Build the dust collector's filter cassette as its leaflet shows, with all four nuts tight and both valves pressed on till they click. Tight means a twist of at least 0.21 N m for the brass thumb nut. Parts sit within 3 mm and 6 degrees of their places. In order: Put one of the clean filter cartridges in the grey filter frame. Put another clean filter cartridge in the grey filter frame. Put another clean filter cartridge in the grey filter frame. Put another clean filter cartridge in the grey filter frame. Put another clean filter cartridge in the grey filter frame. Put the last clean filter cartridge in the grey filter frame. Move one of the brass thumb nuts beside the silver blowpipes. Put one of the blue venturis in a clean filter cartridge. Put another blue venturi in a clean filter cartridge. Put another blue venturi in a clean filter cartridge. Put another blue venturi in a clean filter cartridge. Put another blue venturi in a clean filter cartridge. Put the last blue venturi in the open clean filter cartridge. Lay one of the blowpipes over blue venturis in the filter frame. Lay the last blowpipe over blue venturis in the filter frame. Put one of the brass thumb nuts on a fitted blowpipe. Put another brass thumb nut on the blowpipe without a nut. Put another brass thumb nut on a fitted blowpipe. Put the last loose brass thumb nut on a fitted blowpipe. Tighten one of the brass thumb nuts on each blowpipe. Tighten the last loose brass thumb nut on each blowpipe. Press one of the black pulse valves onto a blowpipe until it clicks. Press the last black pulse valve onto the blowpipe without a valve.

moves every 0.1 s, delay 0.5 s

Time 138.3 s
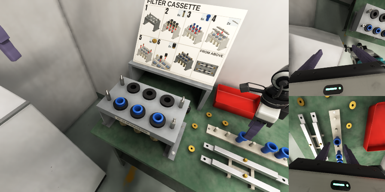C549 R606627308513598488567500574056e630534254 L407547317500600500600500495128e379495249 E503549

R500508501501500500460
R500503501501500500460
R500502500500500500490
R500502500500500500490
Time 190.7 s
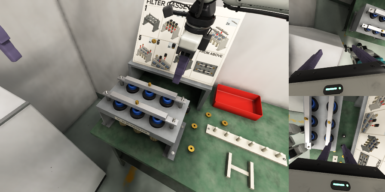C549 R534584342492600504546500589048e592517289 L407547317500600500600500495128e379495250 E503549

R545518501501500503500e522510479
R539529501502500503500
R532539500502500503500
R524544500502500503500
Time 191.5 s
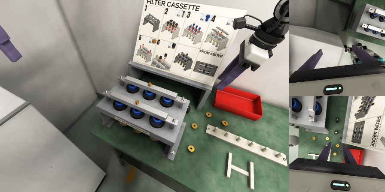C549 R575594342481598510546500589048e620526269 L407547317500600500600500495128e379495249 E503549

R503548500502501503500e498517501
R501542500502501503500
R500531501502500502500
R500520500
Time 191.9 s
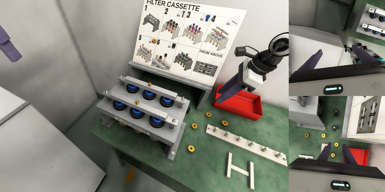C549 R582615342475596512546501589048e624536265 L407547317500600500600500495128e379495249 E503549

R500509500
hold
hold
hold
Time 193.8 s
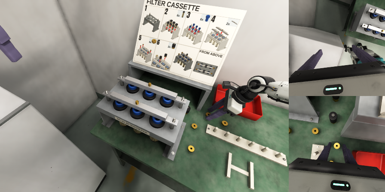C549 R583648342471595514546501589048e621551268 L407547317500600500600500495128e379495249 E503549

hold
hold
hold
R500484500
R500466500
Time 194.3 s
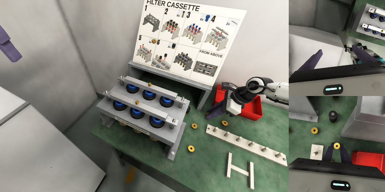C549 R583649342472595515546500589027e621551268 L407547317500600500600500495128e379495249 E503549

R499453500
R498448499500500501500
R497445500e507476492
R496445500
R494445500
R492446499
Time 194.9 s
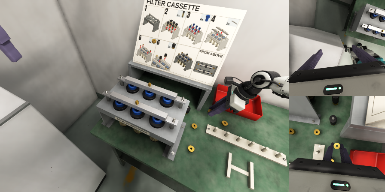C549 R583640342472595515546500589027e623548266 L407547317500600500600500495128e379495249 E503549

R488446499
R484448499
R476452499
R468459498e491480509
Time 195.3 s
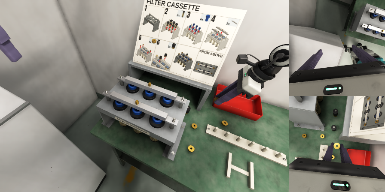C549 R582615342471595515546500589027e626538263 L407547317500600500600500495128e379495250 E503549

R458472498
R450486497
R446494497
R445496498
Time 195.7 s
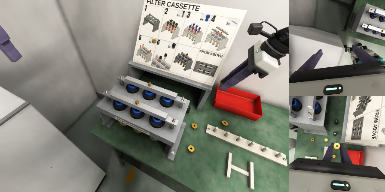C549 R576592342471595515546500589027e626531262 L407547317500600500600500495128e379495250 E503549

R445496497
R445497497e474490522
R445497497e471489522
R445497497e468491522
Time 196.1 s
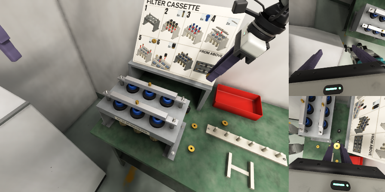C549 R557582341472595515546500589027e620524268 L407547317500600500600500495128e379495250 E503549

R445497497e465492521
R445497497
R445497497
R445498497
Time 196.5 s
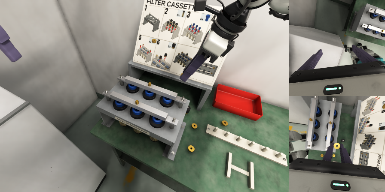C549 R533580339471595515546500589027e610520278 L407547317500600500600500495128e379495250 E503549

R445499497
R445499497
R445500496
R446502497
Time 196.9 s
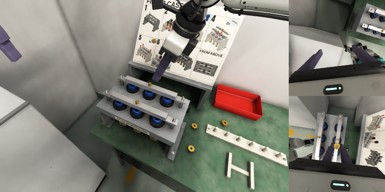C549 R508579338471595515546500589027e594516288 L407547317500600500600500495128e379495249 E503549

R450505497
R458508498
R474512499
R490514500501500501500
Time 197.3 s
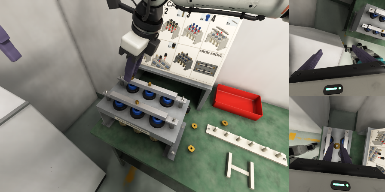C549 R484579336472595514546500589027e574515294 L407547317500600500600500495128e379495249 E503549

R499514500e501503501
R501512500
R500507500
R500503500
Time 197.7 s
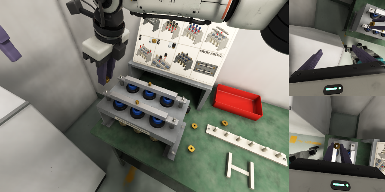C549 R464581335471595514546500589027e554517296 L407547317500600500600500495128e379495250 E503549

hold
hold
hold
R500502500
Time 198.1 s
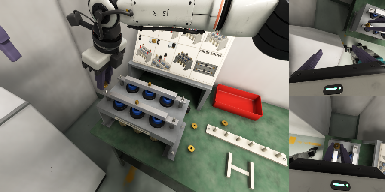C549 R463587335471594515546500589027e552519297 L407547317500600500600500495128e379495250 E503549

R501504501
R501506501
R500506501
R500505500
R500505500
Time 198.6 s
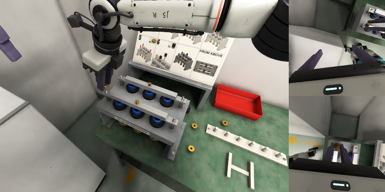C549 R463588335471594515546500589027e552519297 L407547317500600500600500495128e379495250 E503549

R500505500
R500506500
R500506500
R500506500
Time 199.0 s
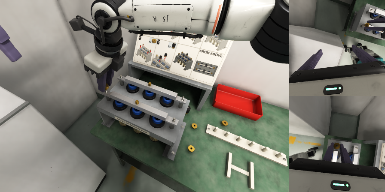C549 R463590335471594515546500589027e552520297 L407547317500600500600500495128e379495249 E503549

R500504500
hold
hold
R501500500500500500515
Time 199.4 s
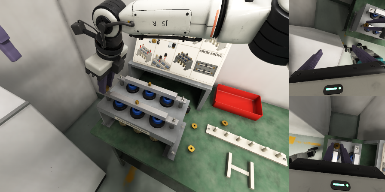C549 R463592335471594515546500589027e552521297 L407547317500600500600500495128e379495249 E503549

R501500500500500500511
hold
hold
hold
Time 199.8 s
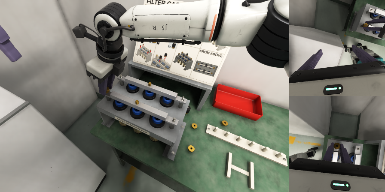C549 R463594335470594515546500589026e552522297 L407547317500600500600500495128e379495250 E503549

hold
R499497500
R500487500
R505479498501500499500
R521480494
R536486490500500500511
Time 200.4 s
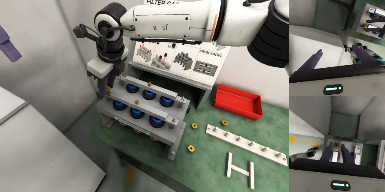C549 R463594335470594515546500589037e552522297 L407547317500600500600500495128e379495249 E503549

R546492487
R550497484
R552499482
R552500481
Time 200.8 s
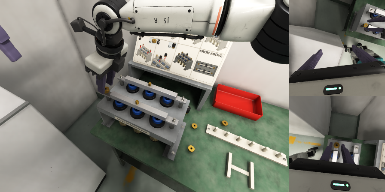C549 R464589335471594516546499589037e553520297 L407547317500600500600500495128e379495249 E503549

R552502480e549497481
R551503480e547498478
R551502479
R551503478
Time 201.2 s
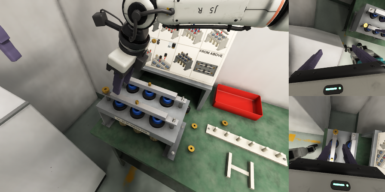C549 R482585330471594516546499589048e573515295 L407547317500600500600500495128e379495249 E503549

R551504477
R550506477
R548512477
R545521477e534517461
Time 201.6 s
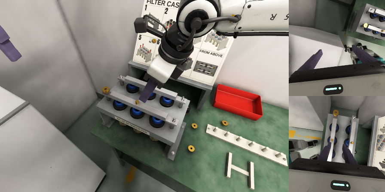C549 R504585321470594516546499589048e595514287 L407547317500600500600500495128e379495249 E503549

R539531480e528518464
R532538483
R525545486
R519550489
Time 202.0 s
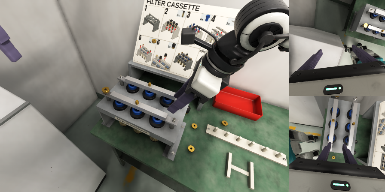C549 R526586312470594516546499589048e616518272 L407547317500600500600500495128e379495250 E503549

R513552492
R509552495500500499500
R505551497e497514508
R503547499e494512511
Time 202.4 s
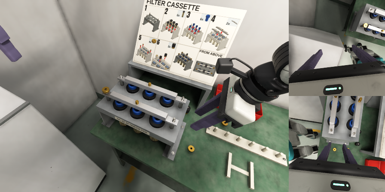C549 R543599303471594516546499589048e629527256 L407547317500600500600500495128e379495250 E503549

R501536500
R501524499
R501511500500500500500
hold
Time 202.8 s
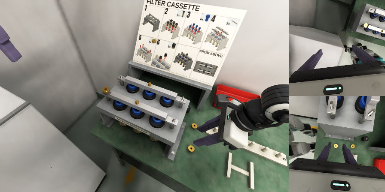C549 R550621299471594515546500589048e631537252 L407547317500600500600500495128e379495250 E503549

hold
R500501500
R500509500
R500518500
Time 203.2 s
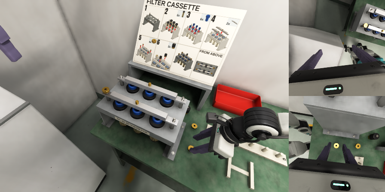C549 R550638299471595515546500589048e629541256 L407547317500600500600500495128e379495249 E503549

R500521500
R501519500500500500460
R500513500500500500460
R500507500500500500460
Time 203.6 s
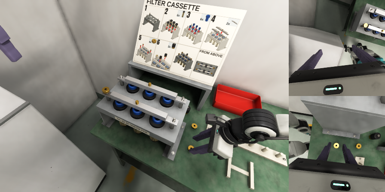C549 R551639299471595515546499589048e629542257 L407547317500600500600500495128e379495250 E503549

R500503500500500500464
hold
hold
hold
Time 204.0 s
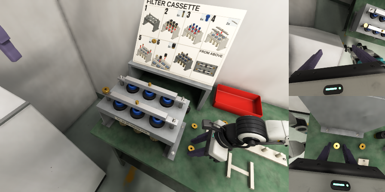C549 R551648299471595515546500589047e628545259 L407547317500600500600500495128e379495249 E503549

hold
R500487500
R500470500e505485493
R498456501e507478491
R497450502
R495448505
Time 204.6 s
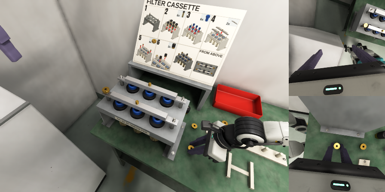C549 R551648299471595515545500589027e627546259 L407547317500600500600500495128e379495250 E503549

R492448507
R489449509
R486451512
R482454516e488477518
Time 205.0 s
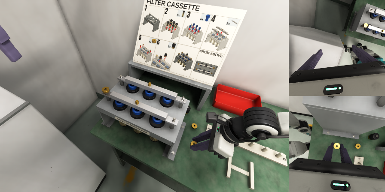C549 R550634299471595515546499589027e629541257 L407547317500600500600500495128e379495250 E503549

R478457519
R473462523
R469467526
R465473529
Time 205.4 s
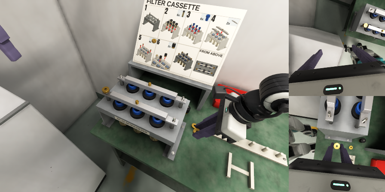C549 R546611303472595515546500589027e630533255 L407547317500600500600500495128e379495250 E503549

R463478531
R462482531e463487530
R461483531501501501500e461487527
R460484531e459490525
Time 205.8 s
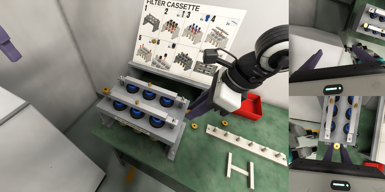C549 R536594311472595514545500589027e623524265 L407547317500600500600500495128e379495250 E503549

R460485531
R460487531
R459488531
R459490531
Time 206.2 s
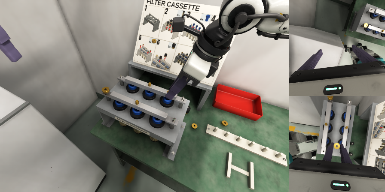C549 R520584325472595514546500589027e608517279 L407547317500600500600500495128e379495249 E503549

R458491531
R458496531
R459502530
R466512524
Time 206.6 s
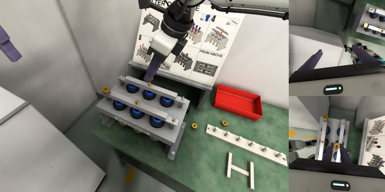C549 R502578338472595514546501589027e589514290 L407547317500600500600500495128e379495249 E503549

R475522518
R488523511
R497519505
R501515501
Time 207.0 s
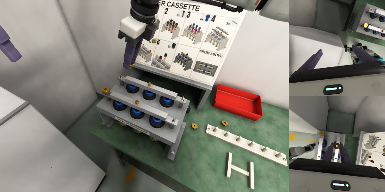C549 R483575351472595514546501589027e565516296 L407547317500600500600500495128e379495249 E503549

R501512500
R501507500
R501503500
hold
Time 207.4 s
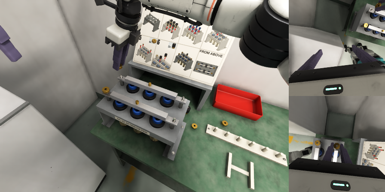C549 R474583357471595515546500589027e549522297 L407547317500600500600500495128e379495249 E503549

hold
hold
R500502501
R500504501
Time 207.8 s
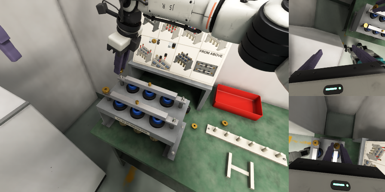C549 R474587357471595515546500589027e550525297 L407547317500600500600500495128e379495249 E503549

R500506500
R500506500
R500505500
R500505500
R500506500
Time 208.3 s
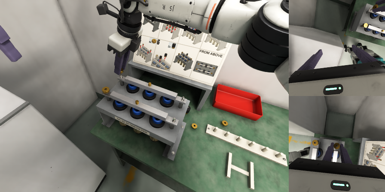C549 R474588358471595515546500589027e550525298 L407547317500600500600500495128e379495250 E503549

R500506500
R500506500
R500505500
hold
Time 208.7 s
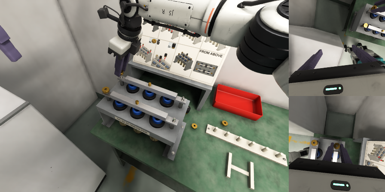C549 R474591358471595515546500589027e550526298 L407547317500600500600500495128e379495249 E503549

hold
R500500500500500500514
R500500500500500500510
hold
